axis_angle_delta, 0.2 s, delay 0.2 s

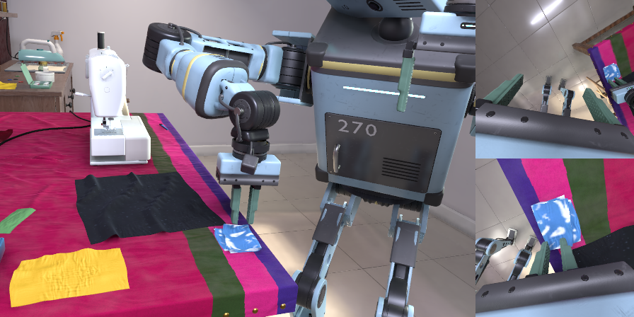R 466 -184 35, 2 -2 -100, 61 -80 3, 20. L 506 126 296, 0 0 -100, 0 -100 0, 110. Camera 1134 108 375, -87 -40 -29, -44 89 7

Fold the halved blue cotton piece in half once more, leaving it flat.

right position: -0.2 5.9 6.4; rotation: -0.89 -0.41 -0.20 9.6; gripper: 5.8
left position: 0.0 0.0 0.0; rotation: -0.43 -0.60 -0.68 0.1
